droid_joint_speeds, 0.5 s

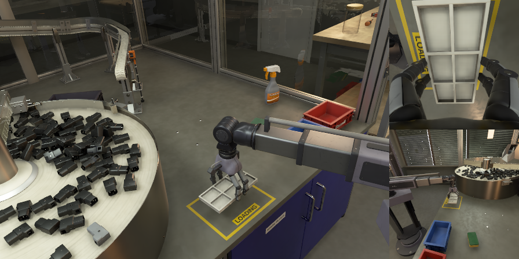R joints -65 108 108 0 -90 18, 344 631 66, 0 0 -100, 68 73 0, 97, tips 18 -57 148, 18 55 147, -18 56 147, -18 -57 147. Torso joints 682. Camera -461 624 830, 84 11 -53, 8 -99 -9

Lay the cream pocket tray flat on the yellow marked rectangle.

[-0.02, -0.004, -0.004, -0.01, 0.00, 0.09, 0.35, 0.000, 0.000, 0.000, 0.000, 0.000, 0.000, 0.000, 0.000, 0.000, 0.000, 0.000, 0.000, 0.000]
